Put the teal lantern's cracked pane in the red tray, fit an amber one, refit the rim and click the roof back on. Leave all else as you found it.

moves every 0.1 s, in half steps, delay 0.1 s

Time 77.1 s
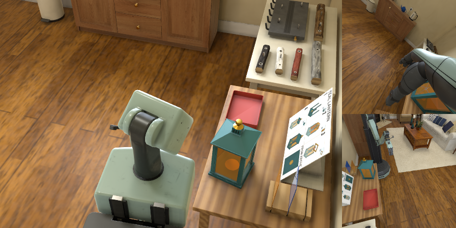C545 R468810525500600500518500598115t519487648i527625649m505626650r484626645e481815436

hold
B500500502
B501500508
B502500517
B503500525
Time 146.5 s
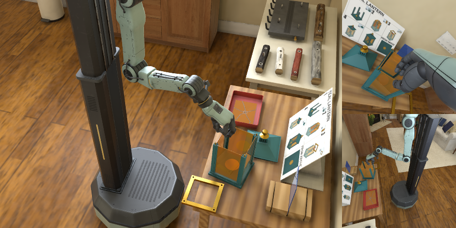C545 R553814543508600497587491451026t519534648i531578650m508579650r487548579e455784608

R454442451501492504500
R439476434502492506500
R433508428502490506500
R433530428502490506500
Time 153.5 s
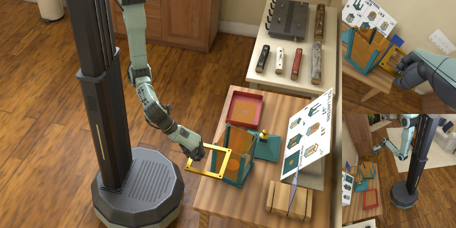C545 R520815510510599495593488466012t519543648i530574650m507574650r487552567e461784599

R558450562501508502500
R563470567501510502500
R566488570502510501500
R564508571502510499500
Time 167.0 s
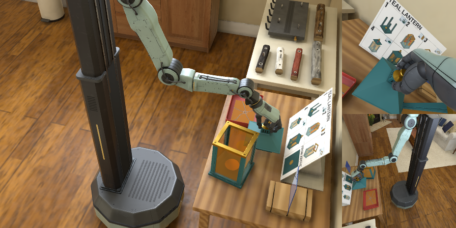C545 R609839571500600500596500472034t520529648i530582650m508582650r487551567e495777596

R501392502
R501390502
R500390500
R497392497
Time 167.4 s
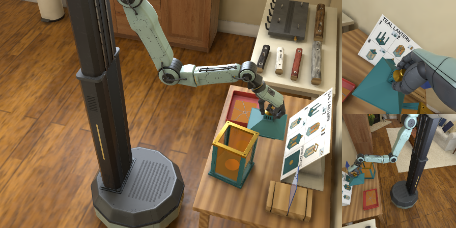C545 R609815572501600500596499472034t520529648i530582650m508582650r487551567e496777596

R491394492
R474404476500504500500
R453422460500508500500
R433454442501510502500
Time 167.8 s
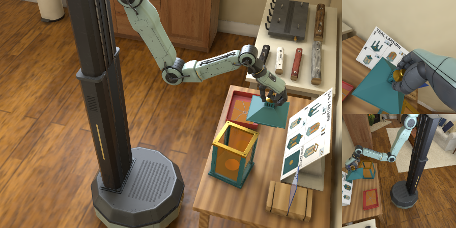C545 R605794568501600500595499470034t520529648i530582650m508582650r487551567e500775594

R422480433501512502500
R419498428501512502500
R419506428501512502500
R419508428499512502500
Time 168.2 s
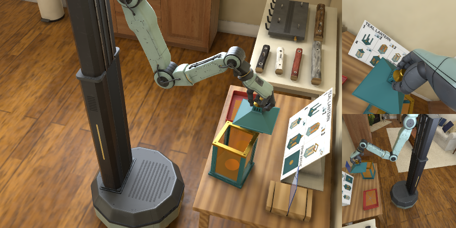C545 R588790554501600500592499462034t520529648i530582650m508582650r487551567e492778591

R419508430499512502500
R425516436500512500500
R434524444500510500500
R458530464
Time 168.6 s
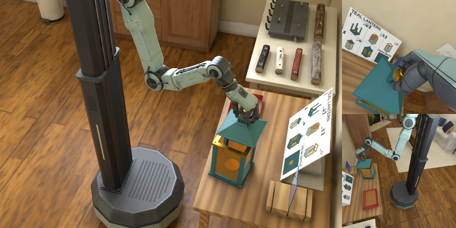C545 R570794538502600500588499453034t520529648i530582650m508582650r487551567e480781590

R485530486499502502500
R498520499
R501506502
hold
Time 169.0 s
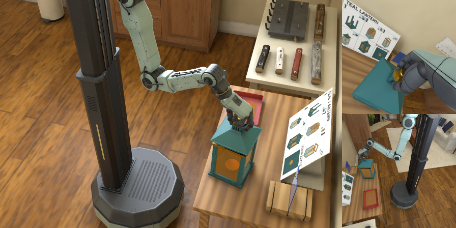C545 R568799536500600500588500452034t520529648i530582650m508582650r487551567e477782591

hold
hold
hold
R502510499
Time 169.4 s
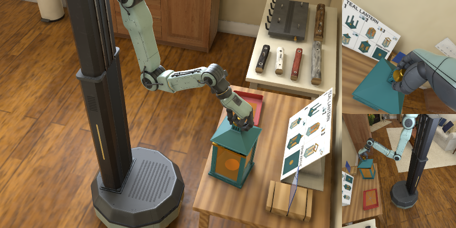C545 R568799536500600500588500452034t520529648i530582650m508582650r487551567e477782591

R502520499
R500520500500502500500
R500516500
R500516500
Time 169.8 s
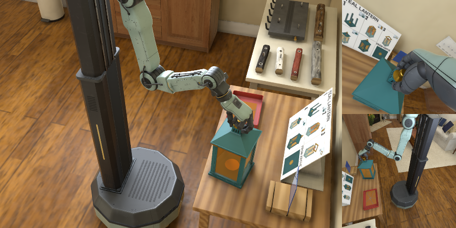C545 R568803536500600500587500452034t520529648i530582650m508582650r487551567e476782592

R500512500t501527493i500487497
R500510500
hold
hold
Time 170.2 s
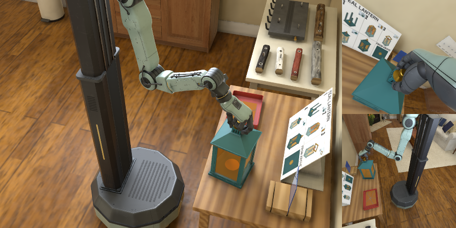C545 R568804536501600500587499451034t520529648i531582650m508582650r487551567e476782593

R500506500
R500502500
R500498500
R500494500
hold
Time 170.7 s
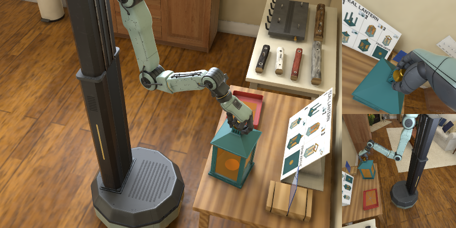C545 R568804536500600500587500451034t520529649i531582650m508582650r487551567e476782592

R500494500
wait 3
R500498500t500514497i499494499m499493498
R500500500t500501500i500500501m500499500
Rt500499500i500501500m500501500
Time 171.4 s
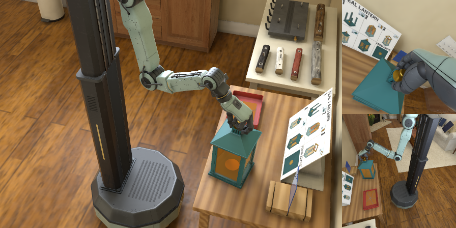C545 R568803536500600500587500451035t520528649i531582650m508582650r487551567e476782592

R500502500
Ri500501499m500501499
R498500501t500500499m500501500
R498498501t500496500i500505500m500505500r500500501
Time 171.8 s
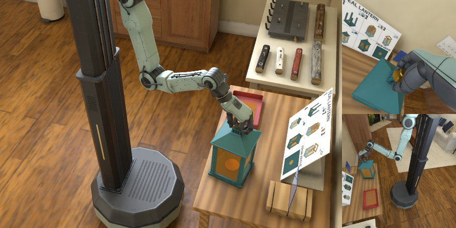C545 R568803536500600500587500451039t520526649i531584650m508584650r487551567e476782592

R500494500t500492500i500508500m500508500r500498506
R500478500t500491500i500510500m500510500
R500458500t500491500i500510500m500510500r500499506
R498436501t500491500i499510500m500510500r500499507
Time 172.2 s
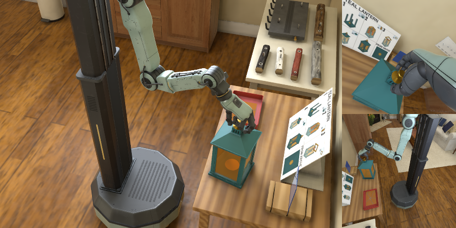C545 R568798536501600500587499451059t520517649i531595650m508595650r487549573e478782591

R490422501t500501500i499499500m500499500
R467418501t500501500i500499500m500499500
R444424502t500498500i500502500m500502500
R430432502t500492500i500508500m500508500r500500501
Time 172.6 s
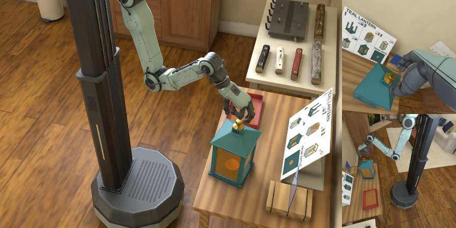C545 R563783536501600499587499451063t520515649i531597650m508597650r487548579e481781588

R426440503t500490500i500510500m500511500
R440458503t500489500i500511500m500511500
R463474502t500489500i500511500m500511500
R484488501t500489500i500511500m500511500
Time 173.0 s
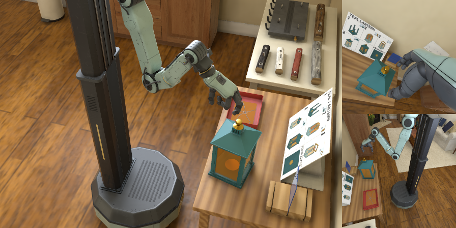C545 R549771537501600499587498451092t520501649i531612650m508612650r487548580e479780585

Rt500489500i500506501m500511500
Rt500490498i500509499m500510499
Rt500494499i500507499
R498500501
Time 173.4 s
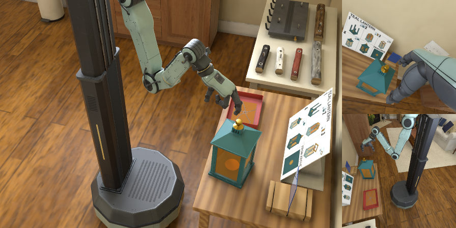C545 R548771537501600500587499451115t519488647i531624650m509624650r487548580e480780585

Rt500499500
hold
hold
hold
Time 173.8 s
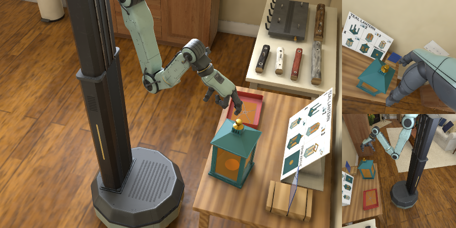C545 R548771537500600500587500451115t519487647i531624650m509625649r487548580e480780585

hold
hold
hold
hold
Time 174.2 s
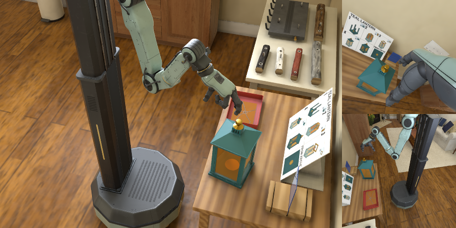C545 R548771537500600500587500451115t519487647i531624650m509625649r487548580e480780585

hold
hold
hold
hold
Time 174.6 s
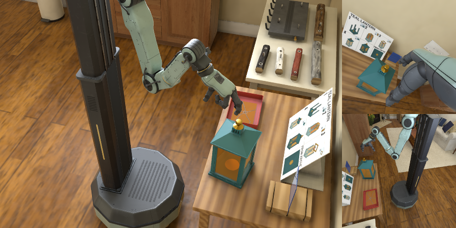C545 R548771537500600500587500451115t519487647i531624650m509625649r487548580e480780585

done
